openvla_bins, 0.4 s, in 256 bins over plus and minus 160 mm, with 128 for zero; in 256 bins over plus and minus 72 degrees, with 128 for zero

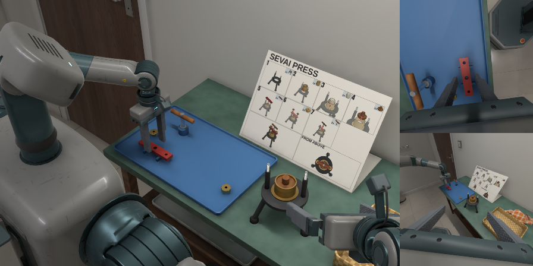R 232 140 923, -15 -7 99, 99 4 15, 128. L -144 31 1645, 4 76 64, -66 50 -56, 54. Base. Camera 1133, -4 -76 -65

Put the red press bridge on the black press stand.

128 128 128 128 128 128 255 128 138 136 128 128 128 107 128 128 128
